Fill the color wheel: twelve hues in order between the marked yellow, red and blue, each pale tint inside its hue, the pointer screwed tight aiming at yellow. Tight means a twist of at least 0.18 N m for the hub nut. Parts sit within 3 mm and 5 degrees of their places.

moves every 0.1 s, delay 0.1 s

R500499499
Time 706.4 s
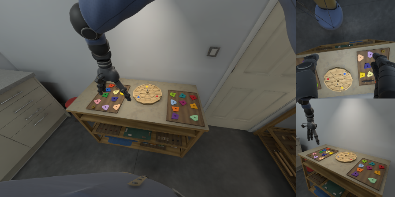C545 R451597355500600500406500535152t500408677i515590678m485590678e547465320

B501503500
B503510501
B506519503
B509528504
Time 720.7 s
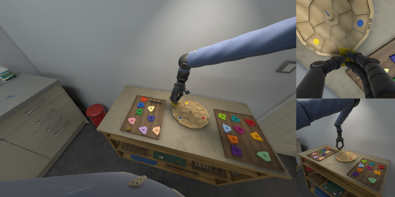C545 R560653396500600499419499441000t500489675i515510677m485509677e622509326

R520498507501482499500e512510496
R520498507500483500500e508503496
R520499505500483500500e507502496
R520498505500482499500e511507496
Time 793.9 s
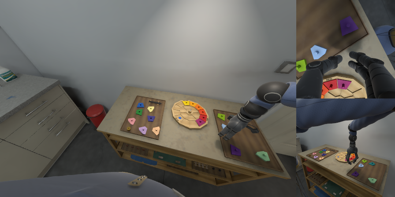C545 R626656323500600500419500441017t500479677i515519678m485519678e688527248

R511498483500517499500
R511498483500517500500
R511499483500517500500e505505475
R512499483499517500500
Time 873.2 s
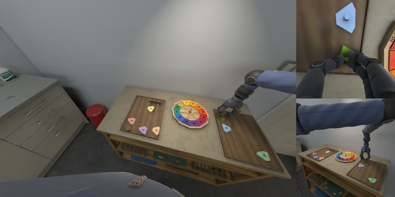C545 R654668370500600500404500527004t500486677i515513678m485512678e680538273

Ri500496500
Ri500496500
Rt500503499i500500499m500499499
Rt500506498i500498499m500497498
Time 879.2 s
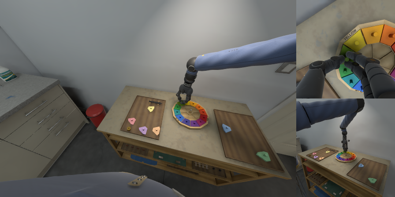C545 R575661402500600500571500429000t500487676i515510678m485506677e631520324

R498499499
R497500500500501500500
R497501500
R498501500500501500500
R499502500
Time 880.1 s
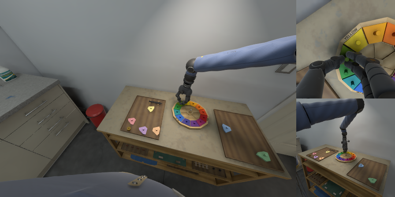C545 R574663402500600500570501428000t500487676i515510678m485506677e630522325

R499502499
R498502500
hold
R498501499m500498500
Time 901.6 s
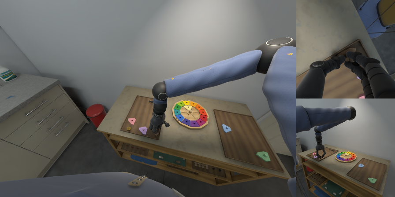C545 R516668339500600500423500436000t500488676i515510678m485507677e613536338

R499494499
R499489499
R499484499
R500479499e503483496
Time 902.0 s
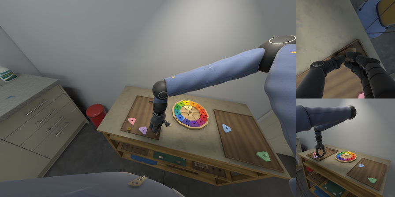C545 R516665339500600500423500436000t500488676i515510678m485507677e613535338

R501475499e505479494
R506473503500498500500
R512475507500496500500
R522478514500493500500
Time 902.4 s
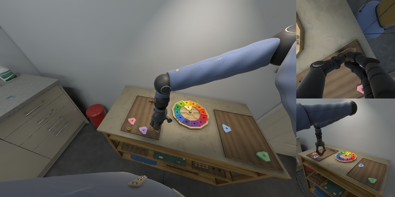C545 R518655340500600501424500435000t500488676i515510678m485507677e615527335

R530484518499491499500
R535490521499490499500
R538495522500489500500e531493479
R541498523500488500500e531494478
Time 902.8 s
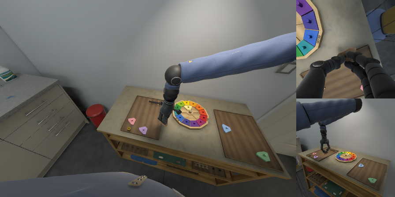C545 R532649348500600500434500425000t500488676i515510678m485507677e626521328

R542498523500488500500e529497478
R541500523501488499500e526500480
R540500523501488499500e523499482
R541499523500488499500e521499482
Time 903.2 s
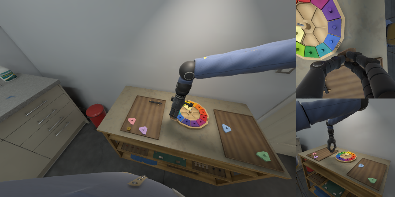C545 R552649360500600500451500413000t500488676i515510678m485507677e641518317

R542498524500488500500e520498482
R542499524501488500500
R542498523501488499500
R542499522500488499500
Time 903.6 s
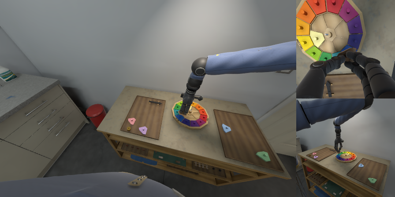C545 R569649369499600500466499406000t500488676i515510678m485507677e647517311

R541498523501488499500
R540499522501488499500e509498491
R539502521501489499500e506498494
R536505520501490499500
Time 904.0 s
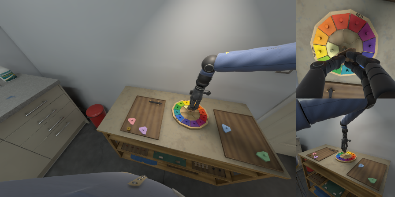C545 R587650379500600500484500401000t500488676i515510678m485507677e652517306

R532510516500491499500
R522515511500493500500
R511519506501496500500
R503518502
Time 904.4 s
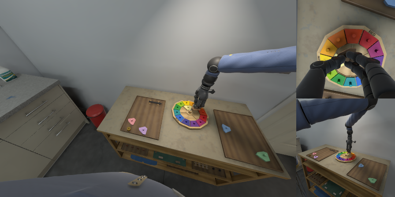C545 R600656385499600499496499400000t500488676i515510678m485507677e654519305

R499514500
R498509499
R498505498
R499501499
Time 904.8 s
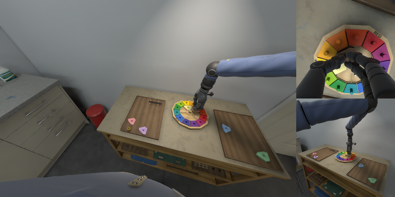C545 R600662386500600500497500400000t500488676i515510678m485507677e654524306

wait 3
R499499500
R499500500
R499501501500499500500
R499501501
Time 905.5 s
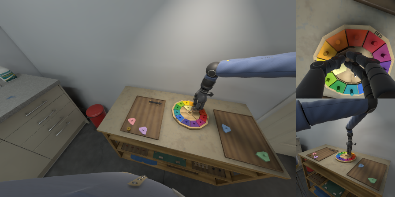C545 R600662386500600500496500400000t500488676i515510678m485507677e654524306

R499502501
R500503501
R500503500
R499502500
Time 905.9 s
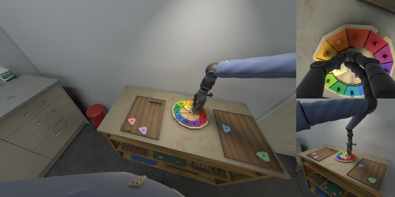C545 R601664387500600500497500400000t500488676i515510678m485507677e654525307

R499502500
R499503499
R499503499i500496499
hold
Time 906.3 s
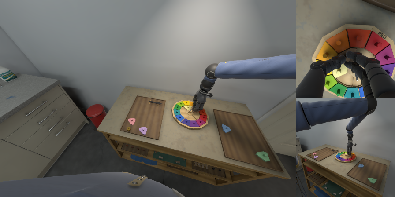C545 R601666387500600500497500400000t500489676i515510678m485507677e654526307

hold
R499499500
hold
R499499499
hold
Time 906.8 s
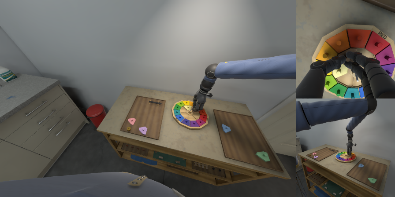C545 R601666387500600500497500400000t500489676i515510678m485507677e654526307

hold
R499498500
hold
hold
hold
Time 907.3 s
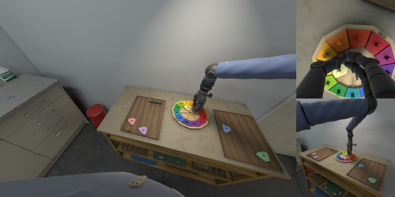C545 R601665387500600500497500400000t500489676i515510678m485507677e654526307

hold
Rt500500499i500499499m500501500
Rt500495501i500504500m500507501
Rt500491501i500508500m500511501
Ri500508500m500511501
Rt500494500i500507500m500510500
Rm500505500
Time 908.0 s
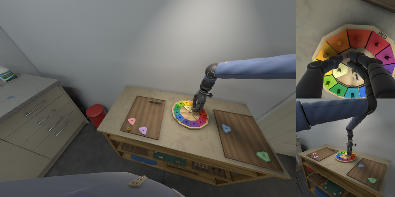C545 R601665387500600500497500400015t500481676i515518678m485518678e654526307

Ri500501500m500501500
hold
R499497499
R498495498m500499500
R498490498
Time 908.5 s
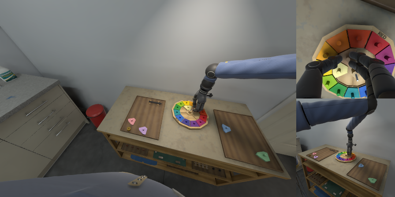C545 R601665387500600500497500400018t500479676i515519678m485520678e654526307

R498486499
R496480499500501500500
R492477498500503499500
R481478496500507499500
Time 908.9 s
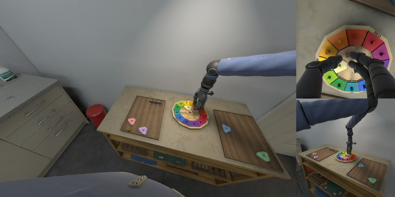C545 R600658386500600500496500400017t500479676i515519678m485519678e654523306

R470482494500510500500
R464487493499513500500e489497510
R460491492499515500500e487500513
R458495491500516500500e487504514
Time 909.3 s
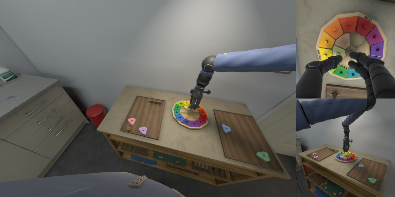C545 R587652384500600500479500402017t500479676i515519678m485519678e651520308

R456497490500517500500e486506515
R455498490500517500500e483508517
R453499491499517500500e481509519
R454500491499517500500e480509520
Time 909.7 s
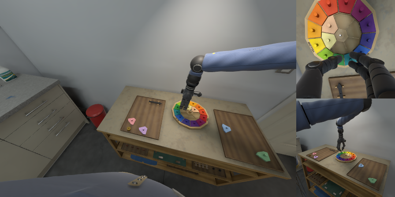C545 R568650380500600500455501411017t500479676i515519678m485519678e644520314

R455499491500517500500e481509519
R456499491500517500500e480509518
R455499491500517501500e477509518
R454499491500517501500e476508518
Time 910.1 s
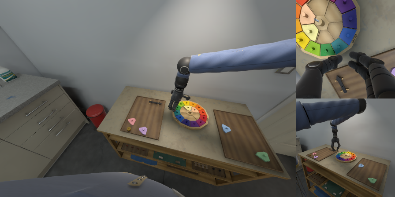C545 R547651376500600500431500428017t500479676i515519678m485519678e632525325

R454497490500517500500
R454498490500517500500e469499518
R454498491500517500500e464490517
R455498492500517500500e466495517
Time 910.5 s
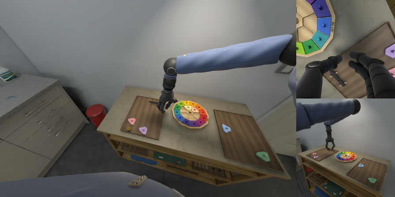C545 R529651372500600500416500445017t500479676i515519678m485519678e622525331

R455499492500517500500e469505516
R455501491500517501500e470511516
R455500490500517501500e470511515
R454499490500517500500e464500514
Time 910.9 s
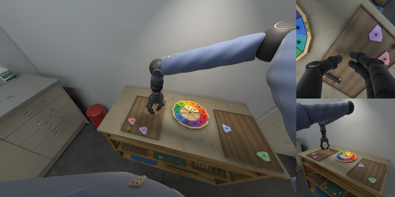C545 R511651369500600500405500469017t500479676i515519678m485519678e607525338

R453502489500517500500e457492512
R454500490500517500500e460496511
R456498490500517500500e466506510
R457501490500516501500e468512510
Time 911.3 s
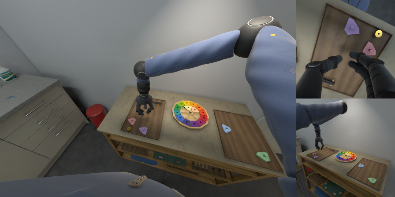C545 R491652364501600500400501495017t500479676i515519678m485519678e590524344

R458504490500516501500
R460506491500515500500
R464510492500514500500
R473513494501510500500
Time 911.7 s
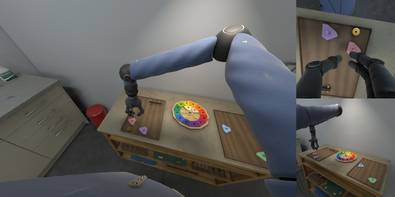C545 R473654361500600499402501519017t500479676i515519678m485519678e575529348

R484518496501505500500
R493518497
R498516498500501501500
R500510499
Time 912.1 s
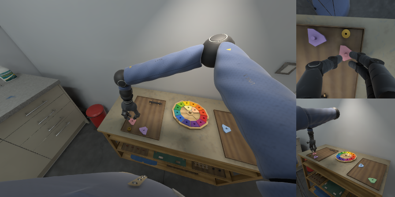C545 R468662359501600500403501526017t500479676i515519678m485519678e567536350

R500505500
R499502499
hold
hold
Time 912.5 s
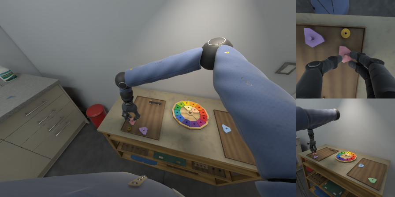C545 R467665359500600500404500526017t500479676i515519678m485519678e567539350

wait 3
R500499499
hold
R500499499
hold
hold
R500502499
R501505499501500500500e499501500
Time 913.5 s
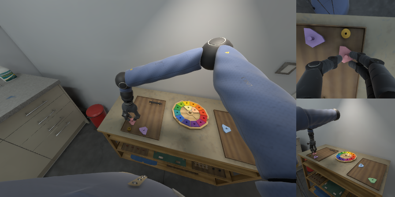C545 R468665359500600500403500526017t500479676i515519678m485519678e567539350

R500507499
R500507499
R500506499
R500503499
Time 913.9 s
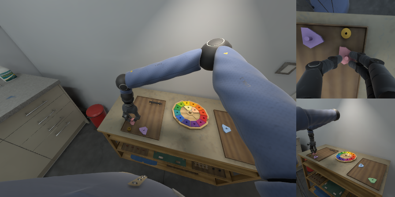C545 R468668359500600500403500526017t500479676i515519678m485519678e567540350

R500501499
hold
hold
R499499499
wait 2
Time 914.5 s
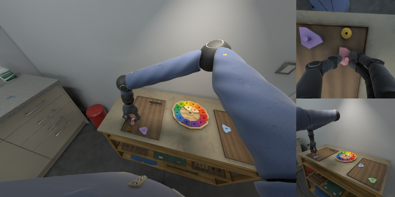C545 R468669359500600500403500526017t500479676i515519678m485519678e567541350

R500500499
R500501499
hold
Rt500503499i500498499m500498499
Rt500504499i500497499m500497499
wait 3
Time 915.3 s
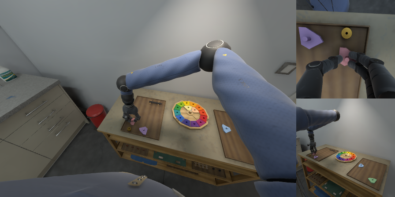C545 R468669359500600501403500526014t500481676i515517677m485517677e567541350

hold
hold
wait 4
R498498500
R496497501t500499500i500502501m500502501
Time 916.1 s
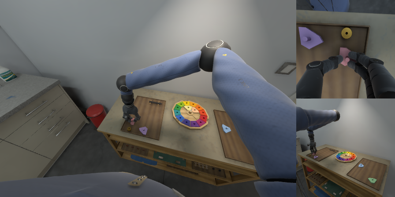C545 R468669359500600500403500526012t500482676i515517677m485516677e567541350

Rt500496501i500504501m500504501
Rt500495501i500504501m500504501
Rt500497501
hold
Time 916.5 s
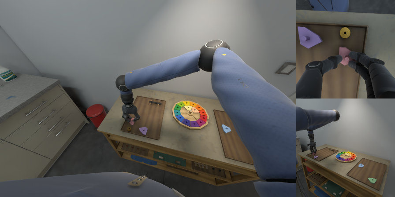C545 R467669360500600500403500526019t500478676i515520678m485520678e566541350

Rm500501500
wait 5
Rt500505500i500496500m500496500
hold
Rt500505500i500496500m500496500
Rt500505500i500496500m500495500
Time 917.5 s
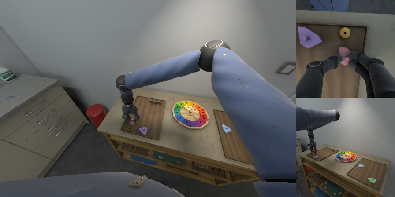C545 R467669360500600500403500526013t500482677i515517678m485518678e566541350

Rt500505500i500496500
Rt500505500i500496500m500495500
Rt500500499i500495500m500495500
R499500499i500495500m500495500
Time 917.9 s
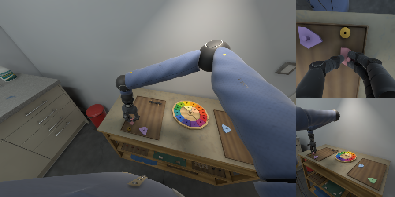C545 R467669360500600500403500526006t500486677i515515678m485514678e566541350

Rt500498500i500495500m500495500
Rt500501500i500499500m500499500
Rt500504499i500498499m500498499
Rt500506498i500498498m500498498
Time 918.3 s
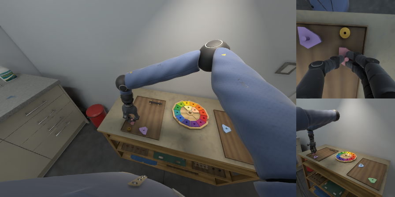C545 R467669360500600500403500526002t500486676i515510678m485510678e566541351

hold
Ri500497499m500497499
hold
R500497499
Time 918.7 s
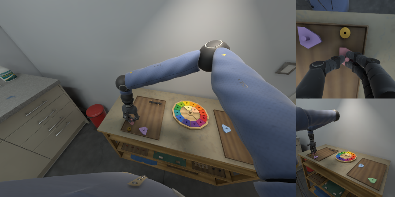C545 R467669359500600500403500526000t500487676i515510678m485509677e566541350

R500495499
R500491499
R500487499
R500482499
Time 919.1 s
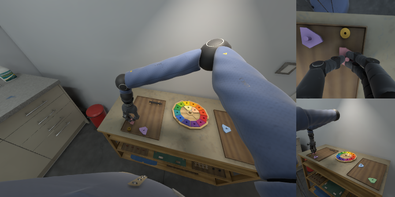C545 R467666359500600501403499526000t500487676i515510678m485508678e567539350

R501477499
R506474500500498500500
R514475501500494500500e515479495
R524478502500490500500
